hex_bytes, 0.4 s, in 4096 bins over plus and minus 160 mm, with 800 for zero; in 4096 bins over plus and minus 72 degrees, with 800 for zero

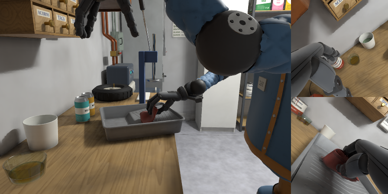R 44 297 876, -51 86 -4, -85 -52 -10, 3, tips 17 54 120, 26 72 124, 6 75 124, -15 70 121. L -84 -30 515, 0 100 0, 100 0 -7, 96, tips 17 13 122, 29 -106 123, 6 -107 125, -18 -107 121. Camera 365, 0 24 97, 100 1 0

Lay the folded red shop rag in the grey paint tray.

7F879A795800800800BD87EC63686480582281D8007E38128008008007FF800800800800800000800800800800800800800800800800800800
